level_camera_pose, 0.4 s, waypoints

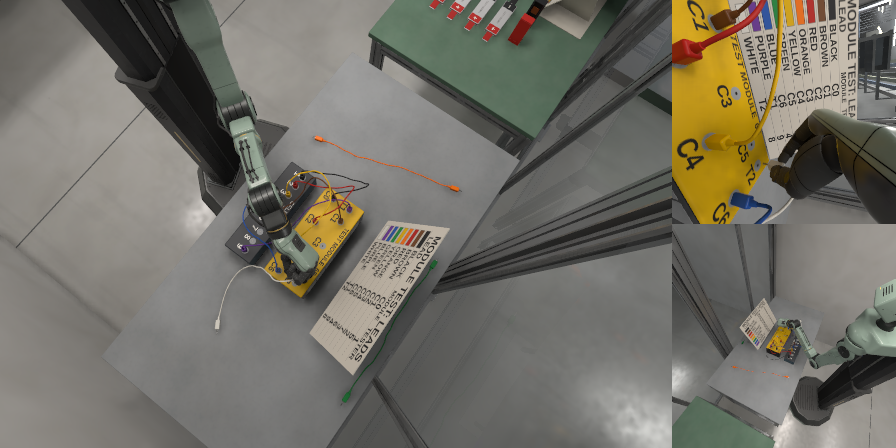R -110 1139 102, -26 76 -60, 92 0 -40, 0, tips 25 44 146, 22 70 148, 8 53 77, -14 51 68. Base. Camera 1289, 0 98 22, 100 0 0
R473785276474576440592500460000t500500500i500500500m500500500r500500500 B500500500

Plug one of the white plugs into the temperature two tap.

R472786275471576441591503460000t501526489i505475488
